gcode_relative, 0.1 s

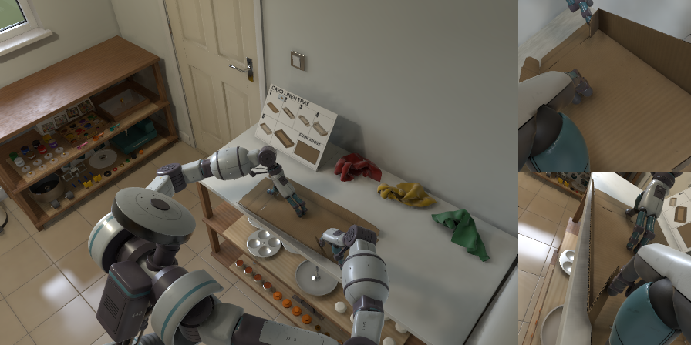R 679 -271 857, 0 0 -100, 26 97 0, 81, tips 21 -14 152, 22 120 155, 8 54 93. L 779 77 797, 1 -2 -100, 2 100 -2, 119, tips 21 45 130, 30 -159 130, 6 -160 132. Base. Camera -144 -809 2293, 47 53 -71, 71 -70 -6

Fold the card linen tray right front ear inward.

T1 G91 G1 X-0.8 Y0.2 Z-0.6 A0.0 B0.0 C0.0 S81.4
